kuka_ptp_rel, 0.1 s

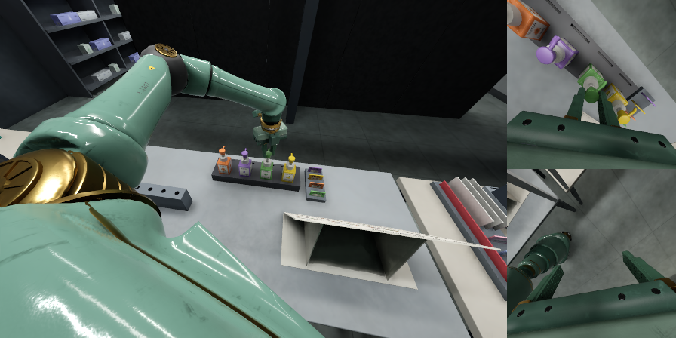R joints 109 13 68 106 23 131 8, 200 -584 439, 0 0 -100, 0 -100 0, 110. L joints 103 44 -123 84 121 -76 116, 520 312 178, 1 0 -100, 86 -50 1, 24. Torso joints 404. Base. Head 39 49. Camera 105 49 638, 51 42 -75, 63 -77 0

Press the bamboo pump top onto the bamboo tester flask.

L: PTP_REL {A1 -0.34, A2 -0.06, A3 0.02, A4 -0.19, A5 -0.22, A6 0.28, A7 -0.15}
L: GRIP(0.0)
